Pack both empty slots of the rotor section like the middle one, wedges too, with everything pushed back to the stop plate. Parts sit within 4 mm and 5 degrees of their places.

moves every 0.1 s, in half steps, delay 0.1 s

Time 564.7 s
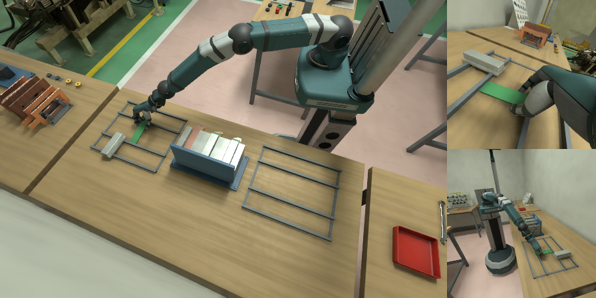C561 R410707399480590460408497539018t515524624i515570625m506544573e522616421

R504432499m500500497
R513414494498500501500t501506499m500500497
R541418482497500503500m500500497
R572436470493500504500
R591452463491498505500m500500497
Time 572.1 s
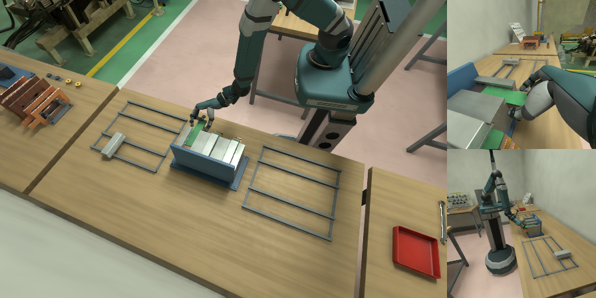C561 R480688383467570436410497544032t515514624i515579625m506543574e541568411

R518498578500516500500
R478496560500514500500
R454496526500508500500
R459498490500500500500
R473498469500494500500
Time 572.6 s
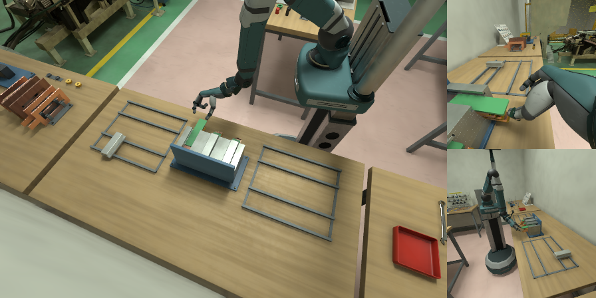C561 R480687398460569440416497553032t515514624i515579625m506543574e540567418

R481498462500492500500
R484498465500494500500
R487496473500494500500
R491496478
R494494481500496500500
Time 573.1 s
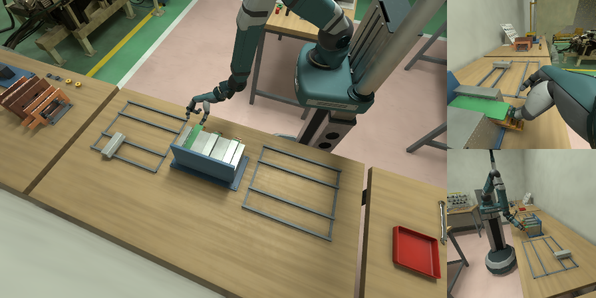C561 R474687390463570439413497549032t515514624i515579625m506543574e540568415

R496496487
R495500491t502500500
hold
R494504496
Rt505498501
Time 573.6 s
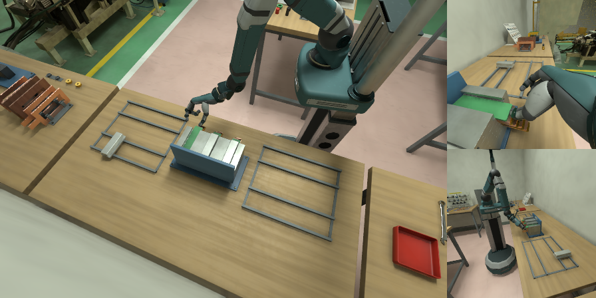C561 R474686387465570438412497547030t512516624i515579625m506543574e541567414

Rt506497501
Rt508496501
R494500506t505501501i500497500
R495488516503502501500t505505500i501493499m500500498
R478472509504500501500t505509500i501490499m500500497
R453458484504496501500t504499500i500501500m500500501
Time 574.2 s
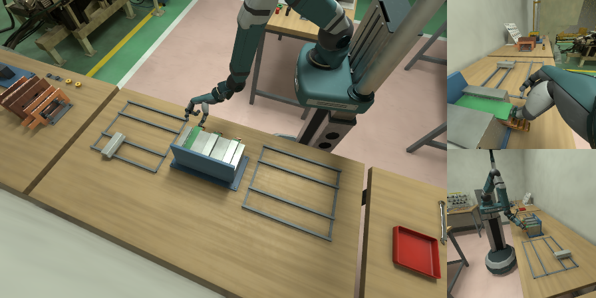C561 R474685387465570438412497547027t512518624i515576625m506543573e542566414

R429460458504494499500t501495501
R417476441503492497500
R415492433505490496500
R416504431506490498500
R418510430504490499500
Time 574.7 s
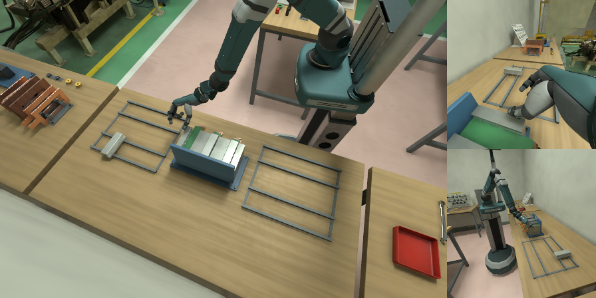C561 R457678376470573439409497541028t516517625i515576625m506543574e542566411

R419514428504490499500
R420516425506490498500
R422516423506490498500
R424516424504490499500
R428516423504490499500
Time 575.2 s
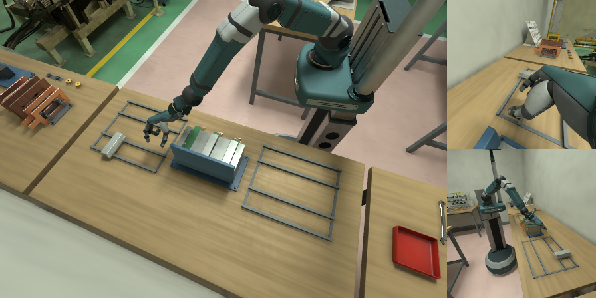C561 R436681357477577440406497533028t516517625i515577625m506543574e535582404

R436514428504492499500
R448512439502494499500
R465508459501496502500
R484504482501498502500
hold
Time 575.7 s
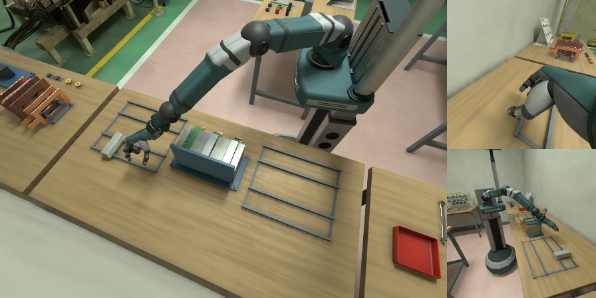C561 R422685340482579441403498526028t516517625i515577625m506543574e530602397

hold
hold
B504500497
B516500488
B533499476
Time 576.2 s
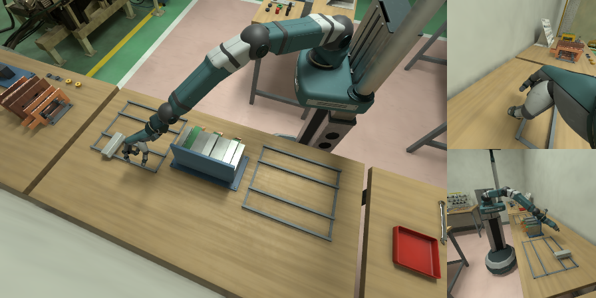C561 R421685340482579441403497526028t516517625i515577625m506543574e529603397

R493506504 B546499465
R491506505 B551498461
B549498463
B539499470
R504498499 B523499484
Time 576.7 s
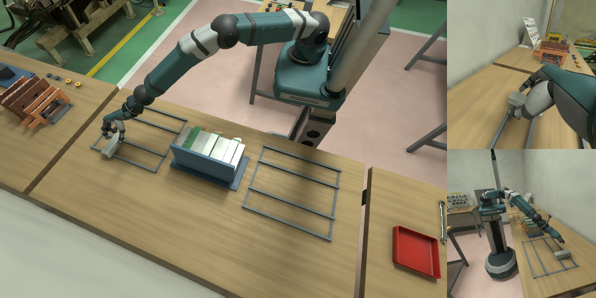C561 R391685370475579444407497537028t516517625i515577625m506543574e506604414

R505498496
hold
hold
hold
hold
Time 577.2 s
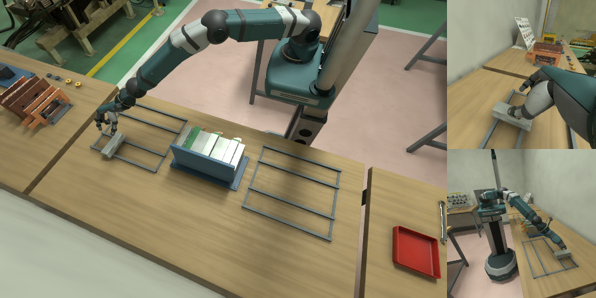C561 R384685377474579444408497539028t516517625i515577625m506543574e500604418

R502498499
hold
hold
hold
R500516500
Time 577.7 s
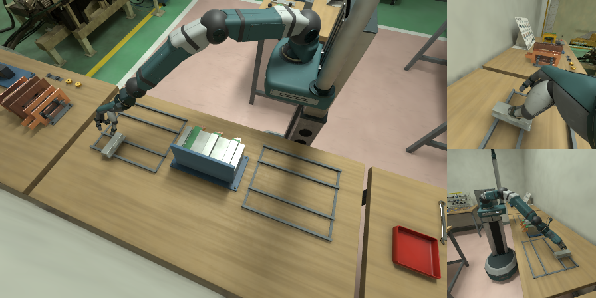C561 R384685377474579444408497539028t516517625i515577625m506543574e500604418

R499532498
R499536498
R501526497
R502512499502500499500
hold
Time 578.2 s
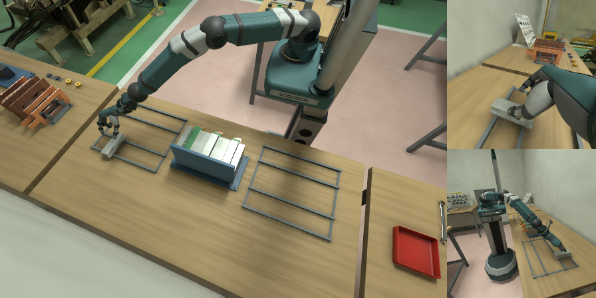C561 R384691376474579444408497539028t516517625i515577625m506543574e499608418

R498502501500500500500
hold
hold
hold
R501518502
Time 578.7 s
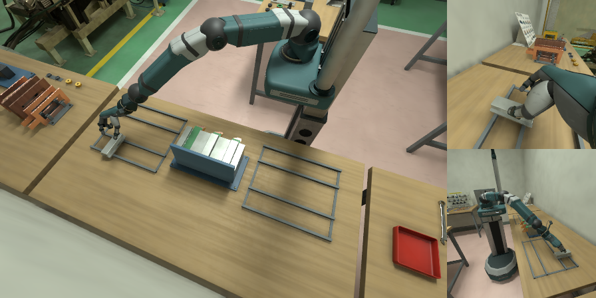C561 R384692376474579444408498539028t516517625i515577625m506543574e499610418

R501536502
R500548500
R500546500
R500536500
R501524502
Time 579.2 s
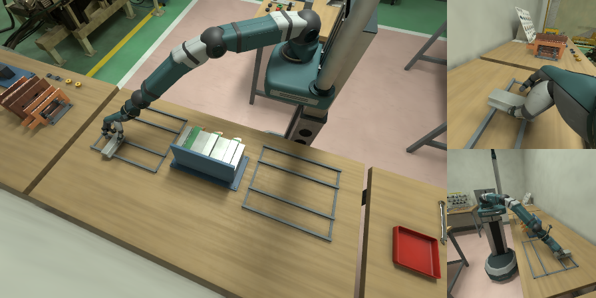C561 R384701376475579444408498539028t516517625i515577625m506543574e499617417

hold
R501504502
R500500500
hold
Rt500507499i500496500
hold
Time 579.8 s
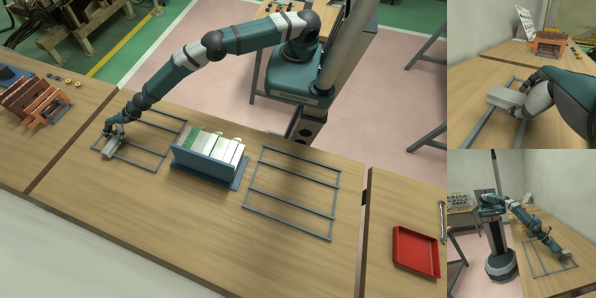C561 R384703376474579444408498539028t516517625i515577625m506543574e499620418

Ri500496501
Rt500504500i500496500
Ri500495500
Rt500498501i500494500
Ri500495500
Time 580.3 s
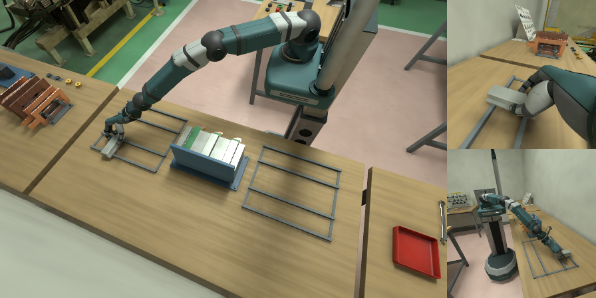C561 R384703376474579444408498539019t516523624i515571625m506543574e499620417

Ri500495500
Rt500506499i501495499
Rt501516496i502487496m500500497
Rt501524493i503480492
Rt502524493i503478492m500500497
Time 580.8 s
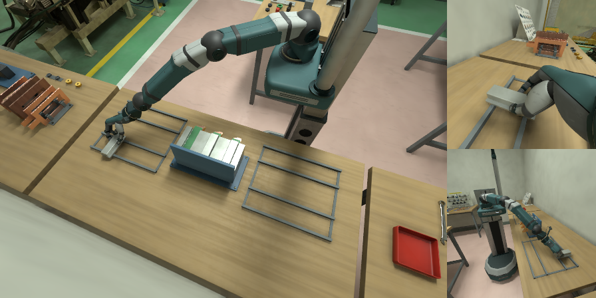C561 R384703376474579444408498539016t516524624i516566625m507544573e499620418

R500496500i503478492m500500497
R503480501t502523493m500500497
R509462501m500500497
R534446499500498500500m500500497
R565444499
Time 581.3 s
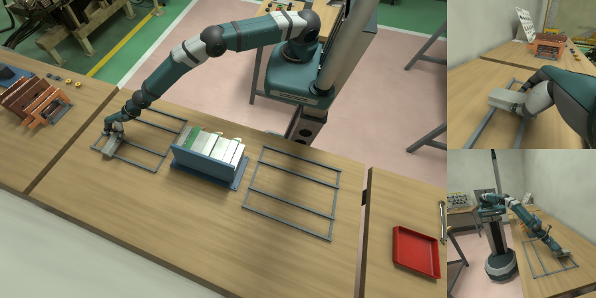C561 R385699377474579444408498539015t515525624i515565625m507544568e499616418

R590452500500496500500m500500497
R603462500500496500500
R607468498501494497500m500500497
R608468500
R608466502501496497500
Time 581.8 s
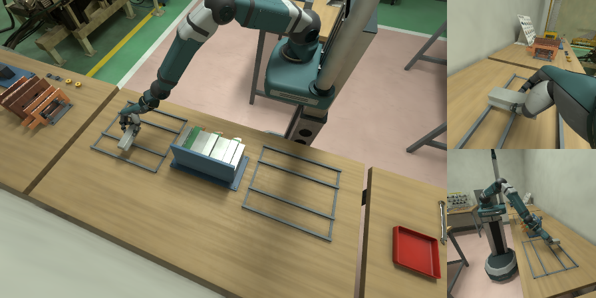C561 R409688377476579444407497536015t515525624i515565625m507544564e505587417

R608466502499496498500m500501499
R609468504499494498500
R608468507
R606468509501496497500
R607468511501494497500
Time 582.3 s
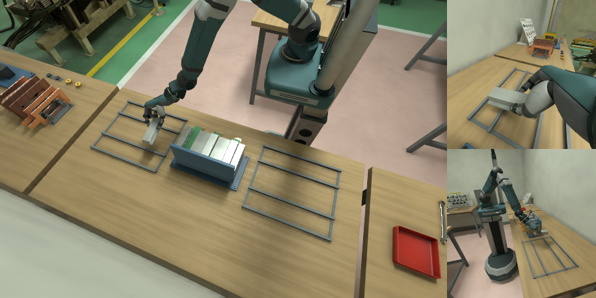C561 R436680380479579443405498533015t515525624i515565625m507545563e517567418

R607468513
R606468515499496498500
R604474516499496498500
R602480517501496497500
R590486517501496497500
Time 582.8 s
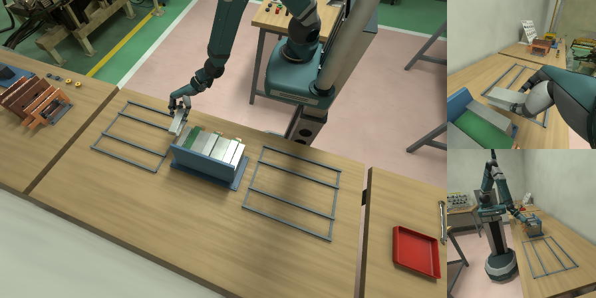C561 R463673384481580442404499529015t515525624i515565625m507545563e530553421

R571490512
R542494505499498498500
hold
hold
hold
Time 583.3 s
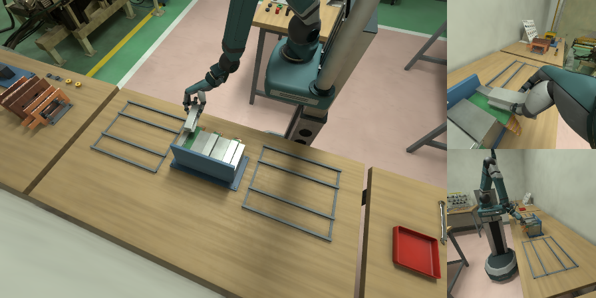C561 R475671387483580442404500527015t515525624i515565625m507545563e537547422

hold
R503498501
R497496509500502500500
R487494523502506499500
R480490534501508497500
R478488537503508497500
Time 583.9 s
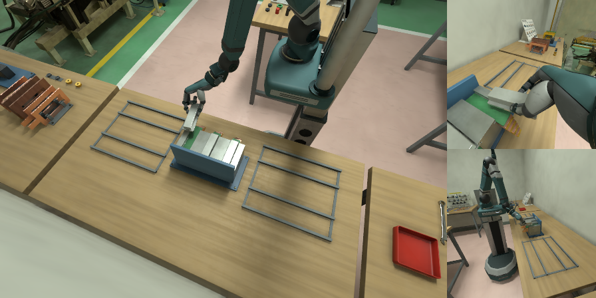C561 R474671388483580443404500529015t515525624i515565625m507545563e537547423

R485492530502506499500
R492496515
R498498507
hold
R501498502
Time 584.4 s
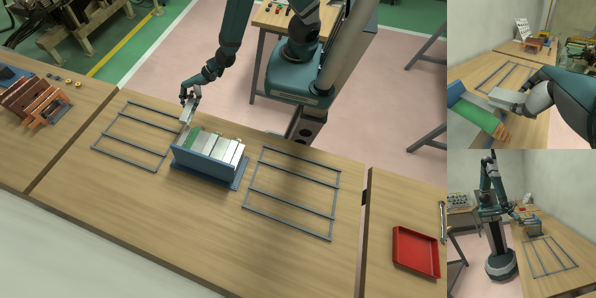C561 R470670394481581445406501533015t515525624i515565625m507545563e538546426

B496500499
B483500496
R502498499500500500500 B468500491
Rt504523493 B458501483
B459501481
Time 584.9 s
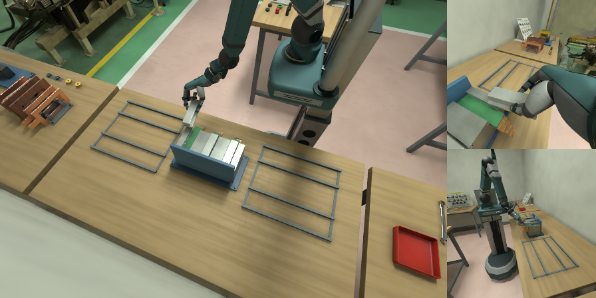C561 R476670391482581445405501533015t515525624i515565625m507545563e544546424

B470501485
hold
hold
R496500501
hold
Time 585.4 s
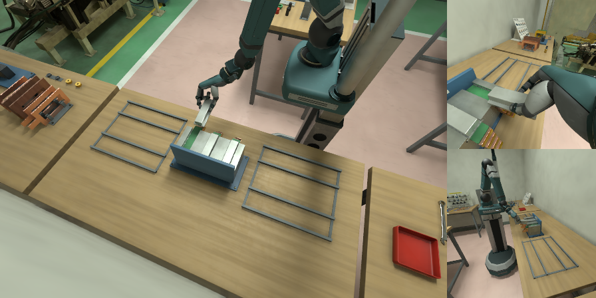C561 R486670392479581446407501536015t516525624i515565625m507545563e555546422

hold
hold
hold
hold
hold
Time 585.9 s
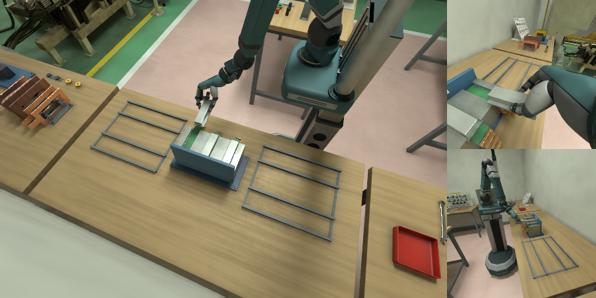C561 R486670392480581446407501536015t516525624i515565625m507545563e555546422

R495502504506496498500 B500500500
R489506506510492499500
R485512505514490497500
R485516505516490497500
R487516506512492498500
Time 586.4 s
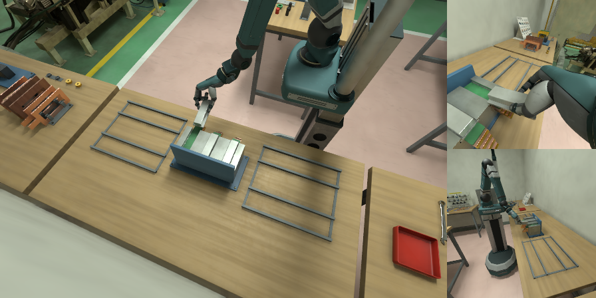C561 R485671392483585450405500532015t516525624i515565625m507545563e554547422

R493514504506496500500
R499510503
R500504500
R500500500
hold
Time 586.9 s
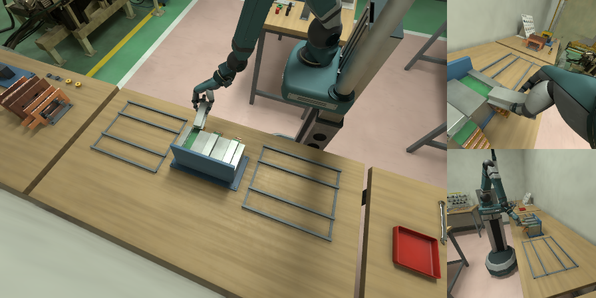C561 R483675393486588454404499528015t516525624i515565625m507545563e551549421

hold
R501504502504496499500
R501512502506494500500
R502520506
R503524509504500499500
R503522509
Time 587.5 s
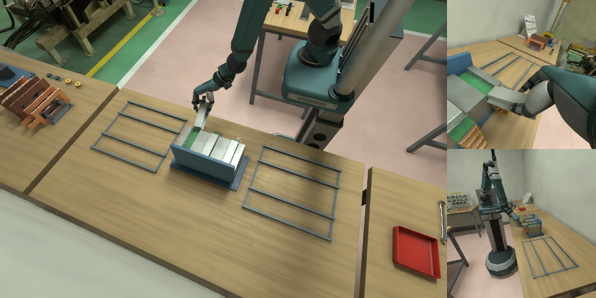C561 R483678394487589457403498526015t516525624i515565625m507545563e549550421

R503518508502500499500
R501510504
R501504502
R501502502
hold
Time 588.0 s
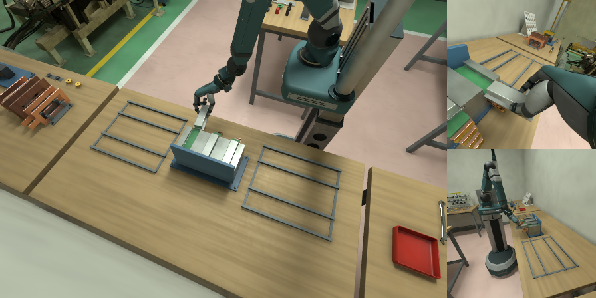C561 R484682395487590458403498526015t516525624i515565625m507545563e546553421

Rt501524493
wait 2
R498500501
R497502499498502501500
R497502497
R498500494499500503500
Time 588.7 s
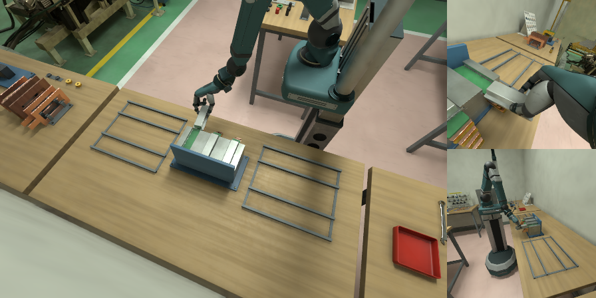C561 R483682395487590457403498526015t515525624i515565625m507545563e545553420

R499500496
R499502498
R498502501
R498502501
hold
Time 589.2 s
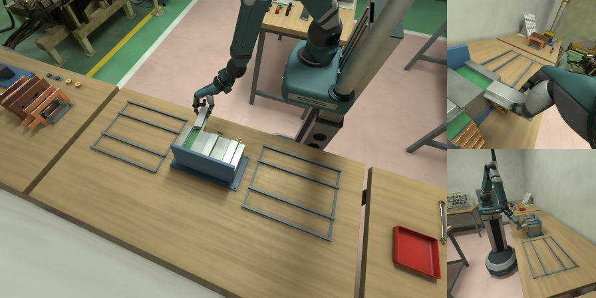C561 R483683394486589457403497526015t515525624i515565625m507545563e544554420

R498502501
R497500503
R495500504
R493498504
hold
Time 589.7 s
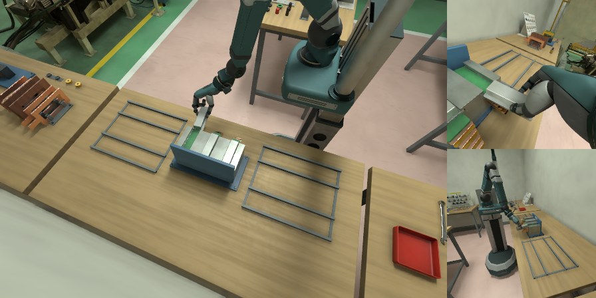C561 R482683394486589457403497526015t515525624i515565625m507545563e544554420

R497500503496504501500
R502500499492506503500
R506500498491508503500
R505500496489510504500
R507502496489508504500
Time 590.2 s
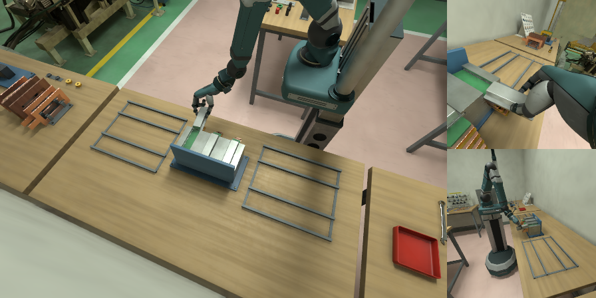C561 R482683394483587453405497530015t514525624i515565625m507545563e543555420

R506500494489508504500
R506500494491506503500
R504498494492504503500
hold
R501498497
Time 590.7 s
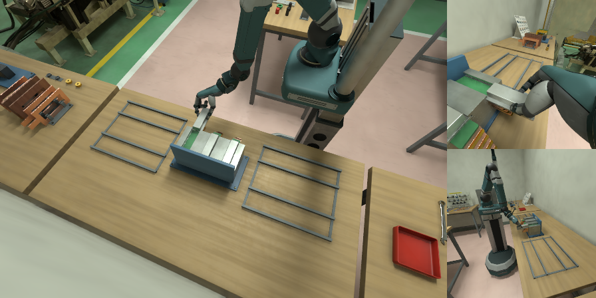C561 R483682392478582447407498535015t515525624i515565625m507545563e542556418

hold
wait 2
R498498494498500501500
R496498489496500501500
R494498481495500504500
R492498475493500504500
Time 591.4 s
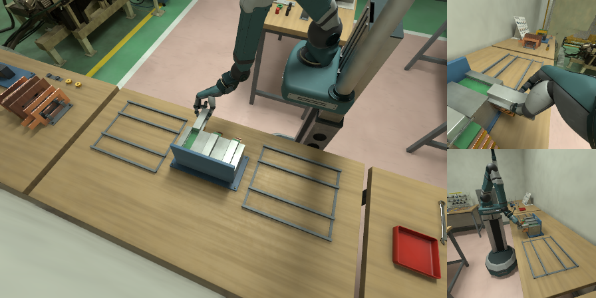C561 R483682391477581446407498536015t515525624i515565625m507545563e542557418

R490498470492500503500
R487498466491500503500
R487500466491500503500
R489500468491498505500t504524493
R491500473493498504500
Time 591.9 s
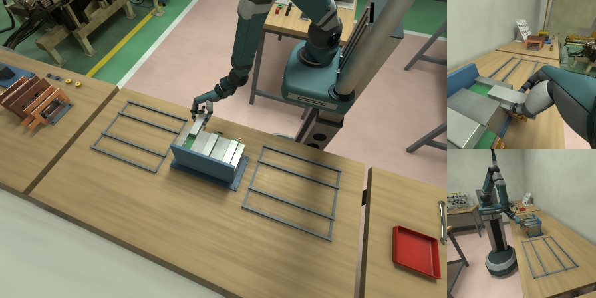C561 R480682384475576440407498536015t515525624i515566625m507545563e540559414

R494500481
hold
R499500498498500501500
hold
hold
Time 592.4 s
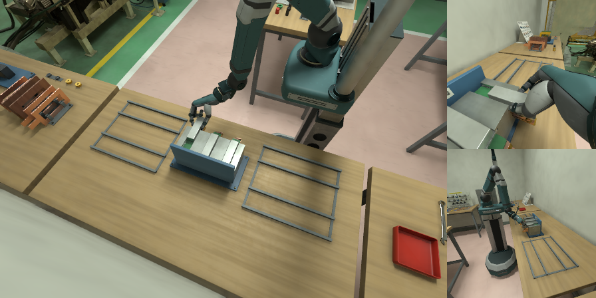C561 R478682380474574437406497535015t516525624i515565625m507545563e539561412

Rt502518495i503484495
Rt501506499i501494499
Rt500499500i500501500
Rt500497500i500503500
Rt500495500i500505500
Rt500486500i500516500m500499505
Rt500488500i500514500m500498507
Rt499493500i500509500m500498507
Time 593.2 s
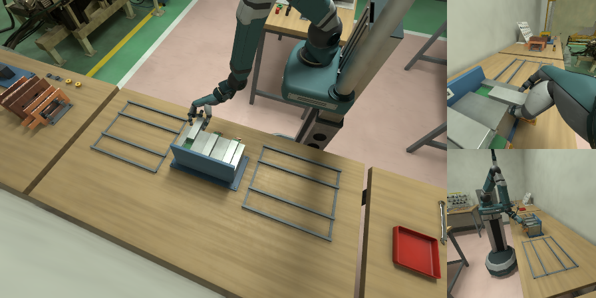C561 R478682380474573437406497535030t516515625i515577625m507544565e539561412

Rm499500506
Rm499501504
Rm500501503
hold
Rm500500501
hold
R501500504
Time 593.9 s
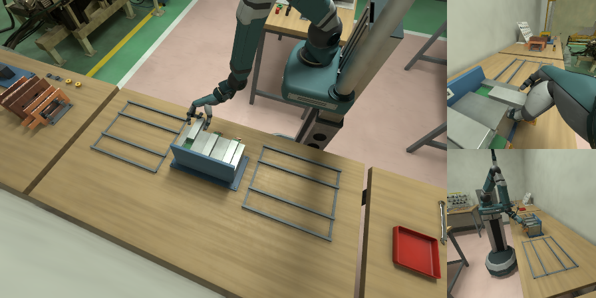C561 R478682380474573437406497535037t515511625i515582625m506543574e539561412

R510500524500504500500
R520498546500508500500
R529498568499514498500
R526500580499516498500
R494504563500514500500
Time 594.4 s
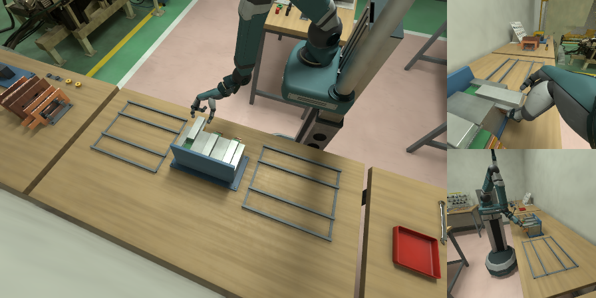C561 R483682390470573439409498542037t515511625i515582625m506543574e540559416

R458506537501510502500
R451506504500504500500
R465502478500496500500
R479498463500492500500
R480498460500492500500
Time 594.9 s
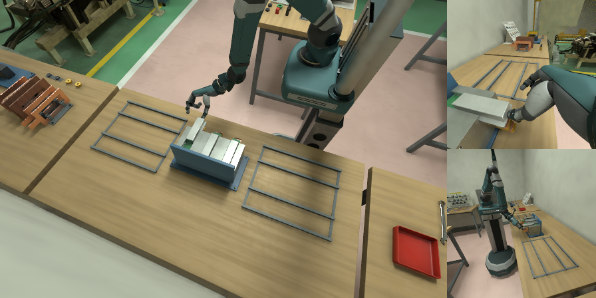C561 R475683394468573440411497545037t514511624i515582625m506543574e537561419

R480500460500492500500
R483500461500494500500t502500500
R487500468500494500500
R490500476500496500500
R492500482
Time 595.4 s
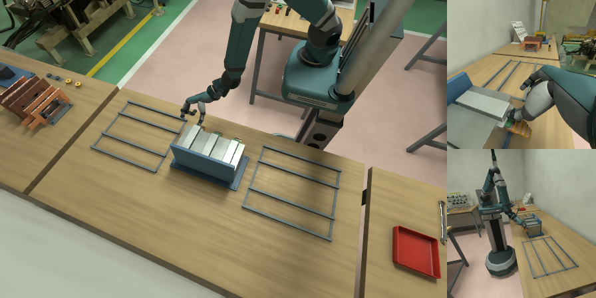C561 R471683384471574439408498540037t515511624i515582625m506543574e537562415

R493500485500498500500t502501500
R497500491
R498498494
R497498497
hold
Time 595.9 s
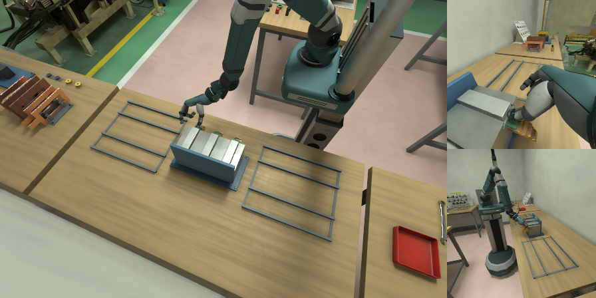C561 R470682381473574438408498538036t514512624i515582625m506543574e537563414

Rt504499500
hold
R499500503t505493500i500506500
R504494518501502502500t506478500i500517500
R512482536503504503500t507471498i500522499
R519462551507504502500t502478496
R523444558507504502500t498493498i501508498
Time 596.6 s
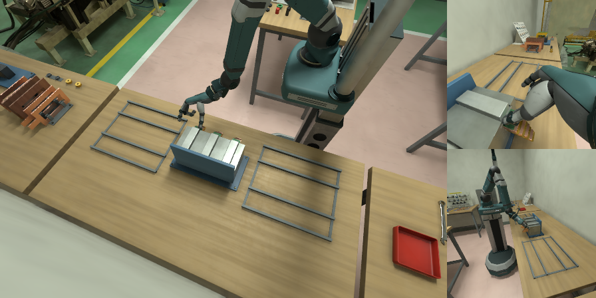C561 R471681384471574439408496539062t518493624i515598625m506543574e538561415

R524438559507506502500t496501500
R523440556508506499500t498503501i500501500
R520448548508504499500t499502501
R516460537506504500500
R509476520
